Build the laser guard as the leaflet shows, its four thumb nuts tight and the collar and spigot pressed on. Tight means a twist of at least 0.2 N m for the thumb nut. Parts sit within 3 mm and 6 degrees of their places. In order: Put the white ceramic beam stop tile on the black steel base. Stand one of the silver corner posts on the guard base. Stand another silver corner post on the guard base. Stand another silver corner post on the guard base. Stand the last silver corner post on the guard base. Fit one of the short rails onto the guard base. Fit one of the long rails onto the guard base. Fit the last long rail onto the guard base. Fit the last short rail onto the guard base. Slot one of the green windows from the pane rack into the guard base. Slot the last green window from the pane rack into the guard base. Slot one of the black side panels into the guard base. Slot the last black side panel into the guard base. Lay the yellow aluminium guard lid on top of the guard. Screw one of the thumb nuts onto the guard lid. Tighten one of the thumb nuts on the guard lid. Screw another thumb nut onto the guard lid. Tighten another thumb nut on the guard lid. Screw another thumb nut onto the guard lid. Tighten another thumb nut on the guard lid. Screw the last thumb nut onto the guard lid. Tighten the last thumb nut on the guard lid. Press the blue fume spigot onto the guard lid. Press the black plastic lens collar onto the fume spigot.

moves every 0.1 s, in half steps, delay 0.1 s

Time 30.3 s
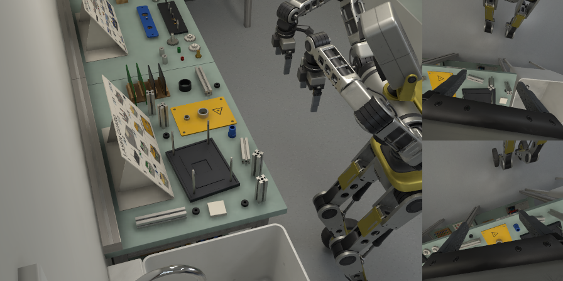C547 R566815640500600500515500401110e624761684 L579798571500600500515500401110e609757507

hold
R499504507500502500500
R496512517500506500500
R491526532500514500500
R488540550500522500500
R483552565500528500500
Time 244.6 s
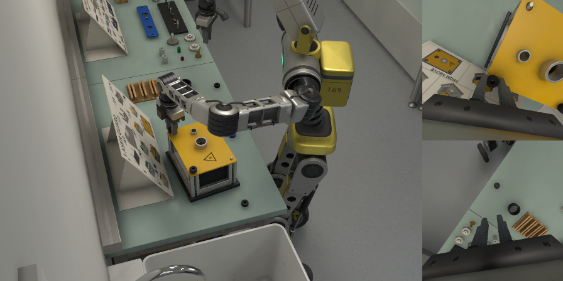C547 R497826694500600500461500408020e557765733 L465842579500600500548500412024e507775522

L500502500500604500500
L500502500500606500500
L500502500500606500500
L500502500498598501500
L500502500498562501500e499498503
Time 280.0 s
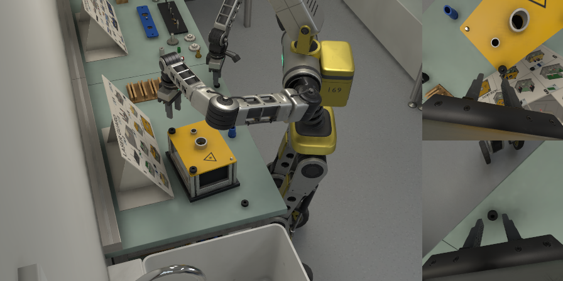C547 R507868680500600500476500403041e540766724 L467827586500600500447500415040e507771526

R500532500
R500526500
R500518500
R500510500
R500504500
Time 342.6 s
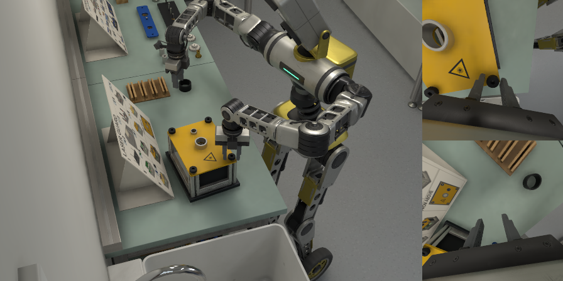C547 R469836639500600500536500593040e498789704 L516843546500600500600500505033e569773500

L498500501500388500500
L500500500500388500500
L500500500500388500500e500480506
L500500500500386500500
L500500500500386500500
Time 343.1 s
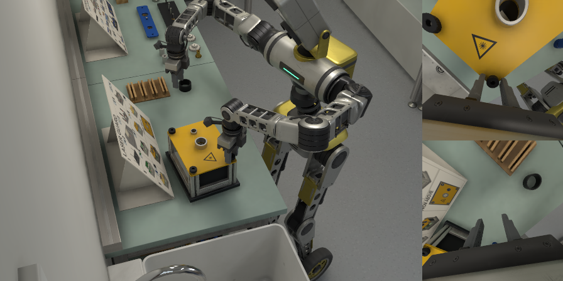C547 R469836639500600500536500593040e498789704 L516843546500600500547500588033e569768501

L500500500500388500500
L500500500500388500500e500478511
L500500500500388500500
L500498500500388500500
L500500500500388500500
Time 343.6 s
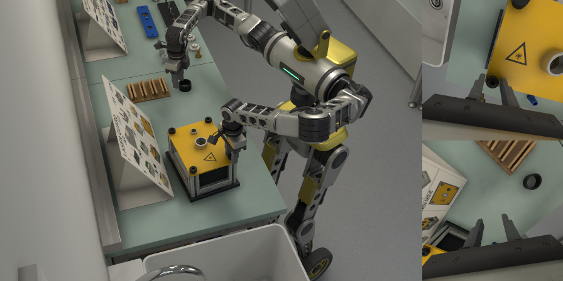C547 R469837639500600500536500593040e498789704 L516843546500600500447500585033e569763504

L500500500500388500500
L500500500500388500500
L500500500500388500500e497472519
L500500500500388500500
L500500500500396500500
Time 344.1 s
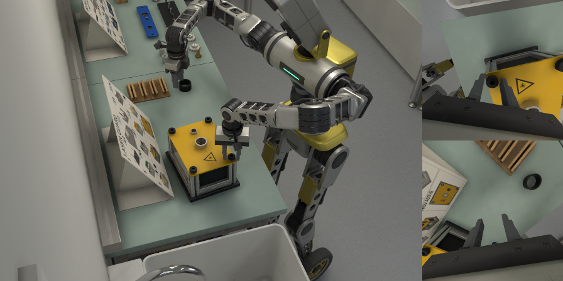C547 R469836639500600500536500593040e498789704 L516843546500600500400500498033e569758507

L500500500500434500500
L500500500500474500500
hold
L500500500500500500467
hold
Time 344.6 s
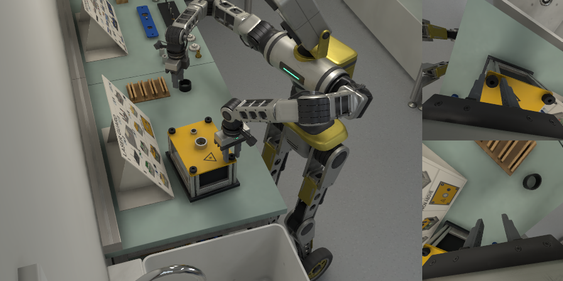C547 R469836639500600500536500593040e498789704 L516843546500600500414500450033e568754509

hold
hold
L499500498500508500500
L500500500500546500500
L499500498500588500500
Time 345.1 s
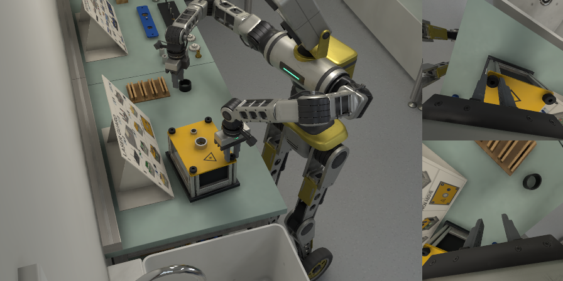C547 R469836639500600500536500593040e498789704 L516843546500600500413500451024e568754509

L499500498500608500500
L499500498500612500500
L499500498500614500500
L499500498500612500500
L499500498500612500500e500514494
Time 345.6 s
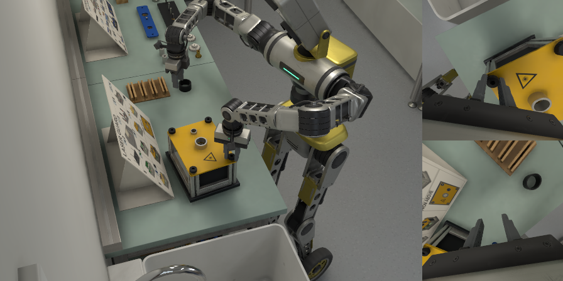C547 R469836639500600500536500593040e498789704 L516843546500600500409500541024e569761505

L499500498500612500500
L499500498500612500500
L499500498498612501500
L497500499498612501500
L497500499500614500500
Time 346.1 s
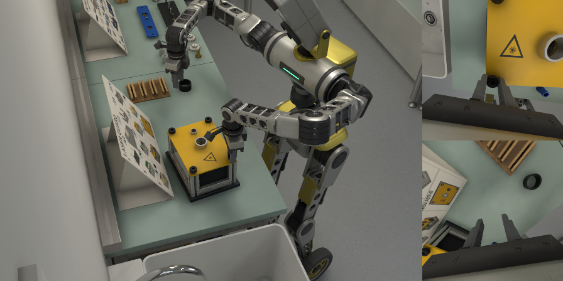C547 R469836639500600500536500593040e498789704 L516843546500600500488500599024e569766502

L498500501500614500500
L498500501498612501500e500510496
L498500501500612500500
L498500501500612500500
L498500501501612502500
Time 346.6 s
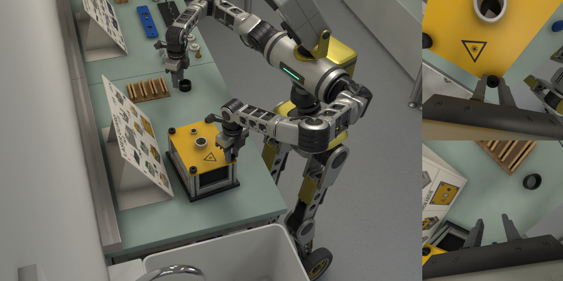C547 R469836639500600500536500593040e498789704 L516843546500600500580500561024e569770500

L498500501501614502500e499510498
L500500500500614500500
L500500500500612500500
L500500500500612500500
L500500500500614500500
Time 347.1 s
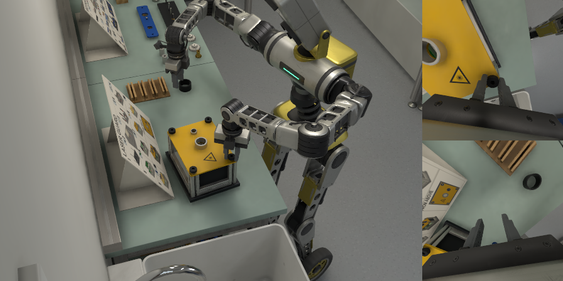C547 R469836639500600500536500593040e498789704 L516843546500600500593500462024e569774499

L500500500500614500500e501506497
L500500500500612500500
L500500500500612500500
L500500500500612500500
L500500500500612500500
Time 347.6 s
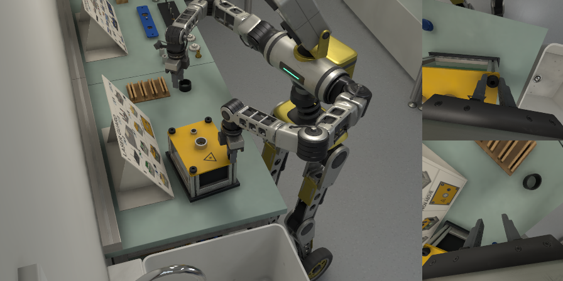C547 R469836639500600500536500593040e498789704 L516843546500600500515500401024e569777499

L500500500500606500500e498506501
L500500500500568500500
hold
hold
hold
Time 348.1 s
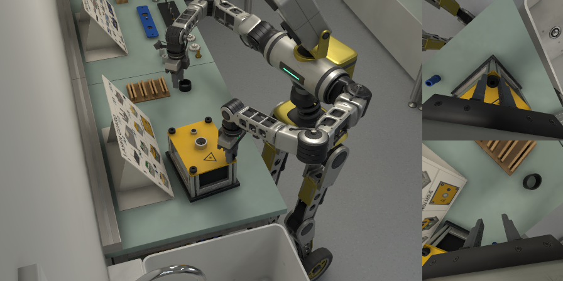C547 R469836639500600500536500593040e498789704 L516843546500600500446500416024e569779498

L500500500500500500510
L500500500500500500509
hold
hold
L500500500500476500500
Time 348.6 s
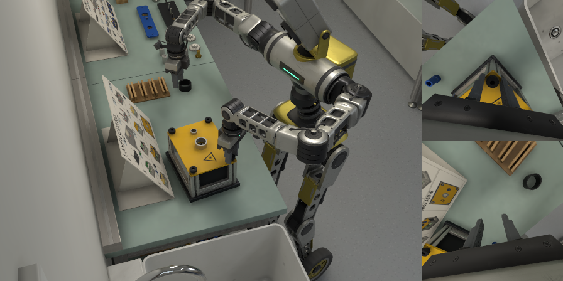C547 R469836639500600500536500593040e498789704 L516843546500600500446500416033e569779498

L500500500500436500500
L500500500500406500500
L500500500502394499500e501488502
L500500500502394499500
L500498500500394500500
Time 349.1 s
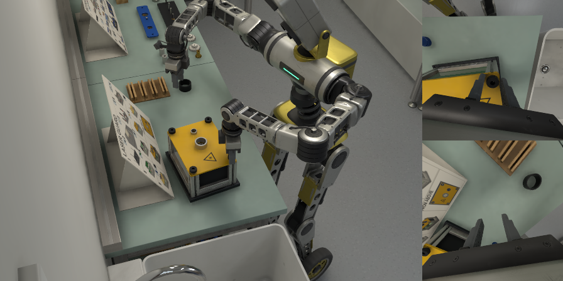C547 R469836639500600500536500593040e498789704 L516843546500600500513500401033e569777499

L500500500500394500500
L500500500500394500500
L500500500500394500500e500484504
L500500500500394500500
L500500500500394500500
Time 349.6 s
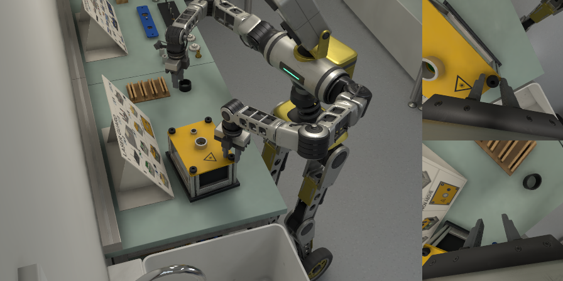C547 R469836639500600500536500593040e498789704 L516843546500600500590500456033e569775499

L500500500500394500500
L500500500500394500500
L500500500500394500500e500484504
L500500500500394500500
L500500500500394500500
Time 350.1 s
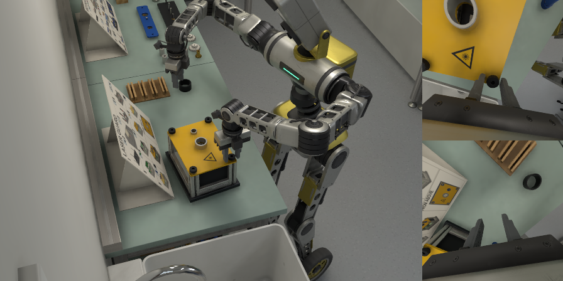C547 R469836639500600500536500593040e498789704 L516843546500600500587500550033e569772500

L500500500500394500500
L500500500500394500500e500482506
L500500500500394500500
L500498500500394500500
L500500500500394500500
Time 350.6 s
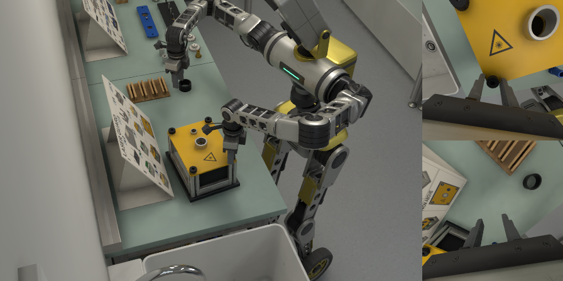C547 R469837639500600500536500593040e498789704 L516843546500600500507500600033e569768502

L500500500500394500500
L500500500500394500500e498478512
L500500500500394500500
L500500500500394500500
L500500500500394500500
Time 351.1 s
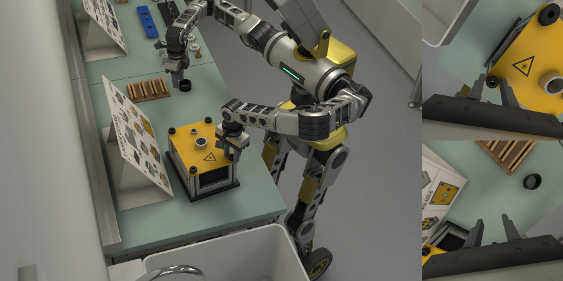C547 R469836639500600500536500593040e498789704 L516843546500600500421500562033e569763504

L500500500500418500500
L500498500500460500500
L500500500
hold
L500500500500500500467
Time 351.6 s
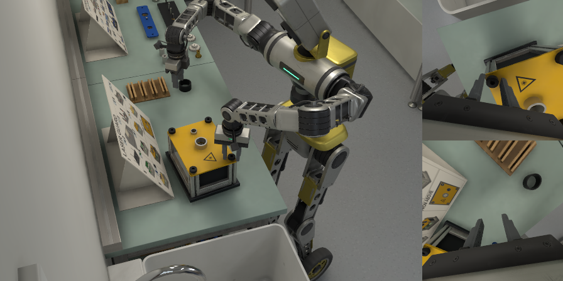C547 R469836639500600500536500593040e498789704 L516843546500600500402500519033e569760505

hold
hold
hold
L500500500500524500500
L500500500500566500500
L500500500500596500500e500514494
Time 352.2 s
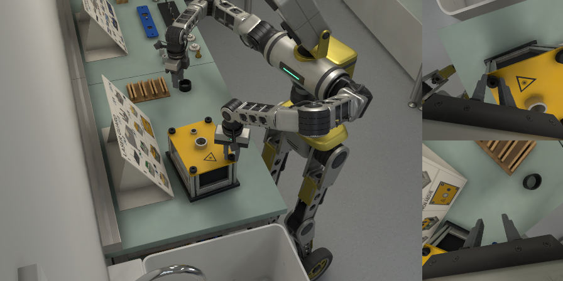C547 R469836639500600500536500593040e498789704 L516843546500600500403500525024e569761505

L500500500500604500500
L500500500500606500500
L500500500500606500500
L500500500500606500500
L500500500500606500500
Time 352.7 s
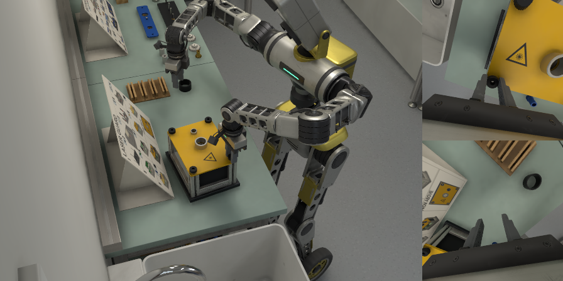C547 R469836639500600500536500593040e498789704 L516843546500600500463500593024e569765503

L500500500500606500500e500510496
L500500500500606500500
L500500500500606500500
L500500500500606500500
L499500498500606500500
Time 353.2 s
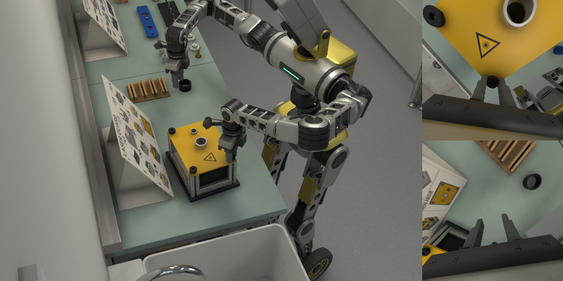C547 R469836639500600500536500593040e498789704 L516843547500600500556500583024e569770501

L499500498500606500500
L499500498500606500500e499508498
L499500498500606500500
L499500498500606500500
L499500498501606502500
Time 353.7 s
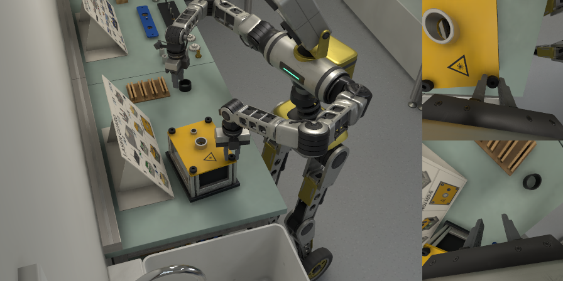C547 R469836639500600500536500593040e498789704 L516843547500600500600500500024e569773500

L499500498501606502500
L499500498500606500500e501506497
L497500499500606500500
L497500499501606502500
L497500499501606502500
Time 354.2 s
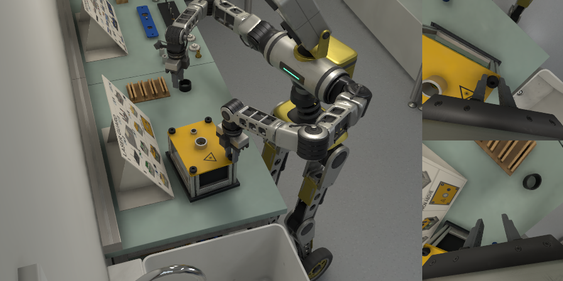C547 R469836639500600500536500593040e498789704 L516843546501600500556500417024e569776499

L497500499500606500500
L497500499500606500500e498504501
L497500499502606499500
L498500501502584499500
L498500501500542500500
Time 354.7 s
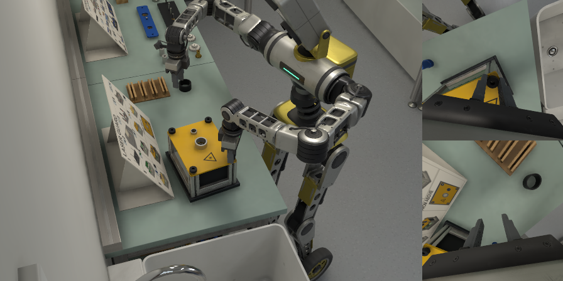C547 R469836639500600500536500593040e498789704 L516843546500600500463500407024e569778498

hold
hold
L498500501502498499510
L498500501502498499509
hold
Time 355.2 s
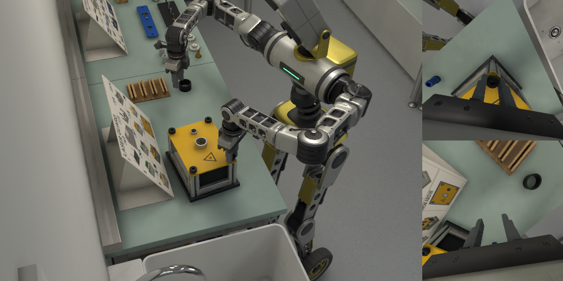C547 R469836639500600500536500593040e498789704 L516843546500600499446500416024e569779498

L500500500500500500500
L500500500500492500500
L500500500500456500500
L500500500500416500500
L500500500500396500500e501486502
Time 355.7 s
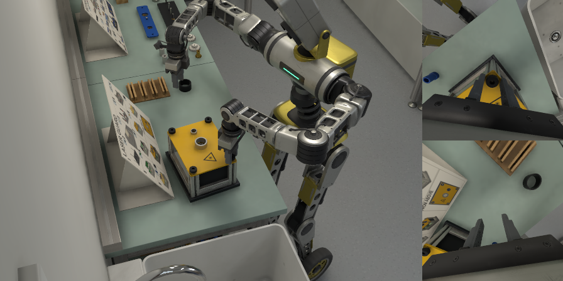C547 R469836639500600500536500593040e498789704 L516843546500600500458500409033e569779498

L501500502500392500500
L501498502500390500500
L500500500500390500500
L500500500500392500500
L500500500500392500500e500484504
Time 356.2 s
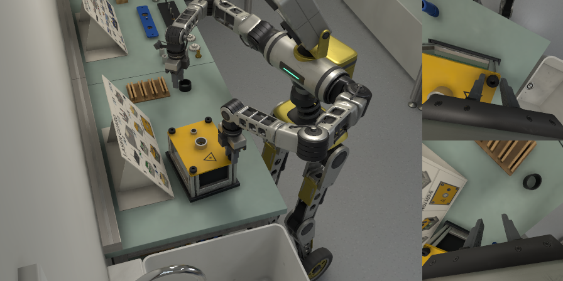C547 R469836639500600500536500593040e498789704 L516843546500600500553500415033e569776499

L500498500500392500500
L500498500500398500500
L500500500501436502500
L500500500500476500500
hold
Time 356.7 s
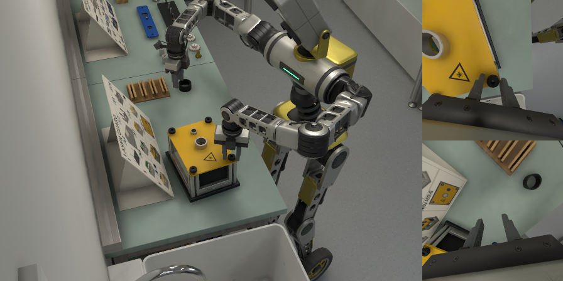C547 R469836639500600500536500593040e498789704 L516843546500600500599500485033e569774499

L500500500500500500467
hold
hold
hold
L500500500500508500500
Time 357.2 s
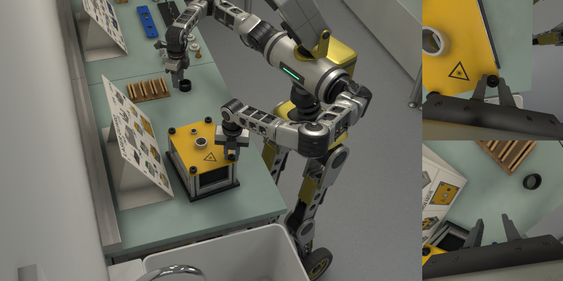C547 R469836639500600500536500593040e498789704 L516843546500600500599500487024e569774499

L500502500500546500500
L500502500501586502500
L500504500501604502500
L500504500500608500500e499510498
L500504500500608500500
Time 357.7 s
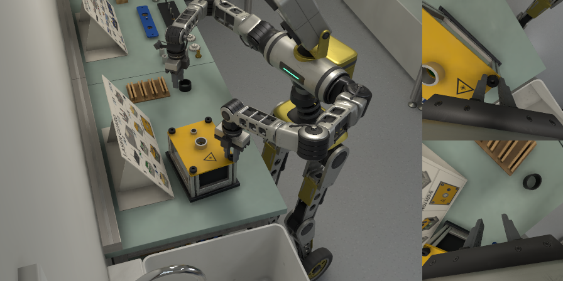C547 R469836639500600500536500593040e498789704 L516843546500600500573500432024e569776499

L500504500500610500500
L500504500500610500500
L500504500500612500500e501508497
L500504500500612500500
L500504500500604500500
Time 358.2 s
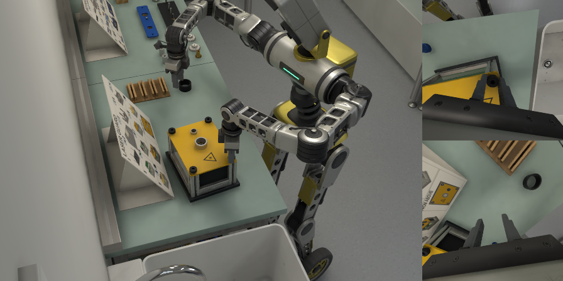C547 R469836639500600500536500593040e498789704 L516843546500600500484500401025e569778499

L502502499500568500500
L502502499500528500500
hold
hold
L500502500500502500516
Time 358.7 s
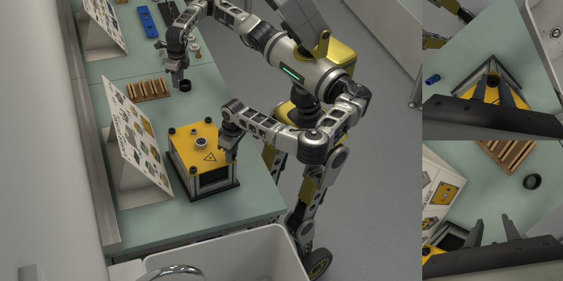C547 R469836639500600500536500593040e498789704 L516843546500600500447500415024e569779498

hold
hold
hold
L500498500
L500484500
L500466500500498500500
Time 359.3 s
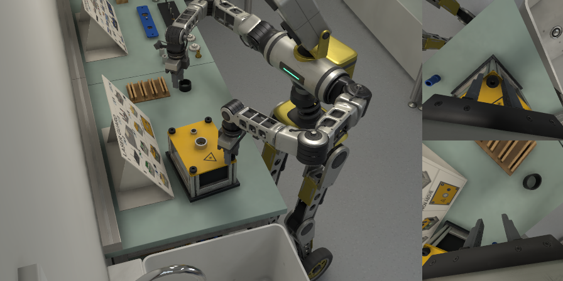C547 R469836639500600500536500593040e498789704 L516843546500600500447500415040e569779498

L498446501500490500500e502466506
L496432506500480500500
L490430519500470500500
L482442535500464500500
L473466552499464498500
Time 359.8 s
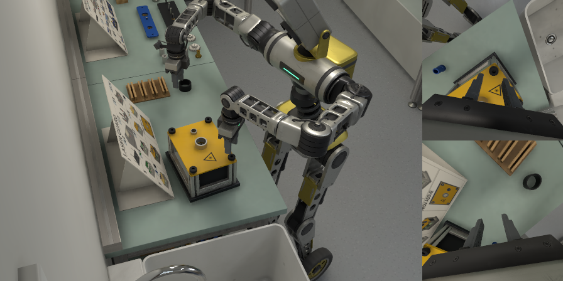C547 R469836639500600500536500593040e498789704 L515829548500600500459500409040e569771500

L470490564500464500500
L470510570500462500500
L475518572500462500500
L481524572502462499500e460496551
L488526572503462501500
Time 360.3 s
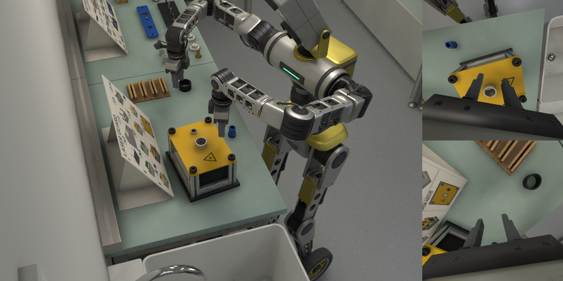C547 R469836639500600500536500593040e498789704 L508827565500600499492500400040e557768513

L495526573501462502500
L504524574500462500500
L512524573500462500500
L517526571501462502503
L525526568501464502500
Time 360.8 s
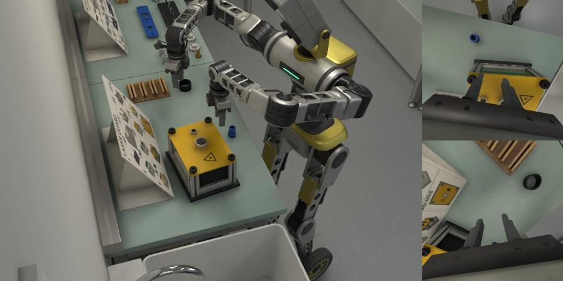C547 R469836639500600500536500593040e498789704 L508833584501600500527500404040e549768526

L530526565500464500500
L535532561500462500500
L536538557500462500500
L532550548500462500500
L524560538502462499500
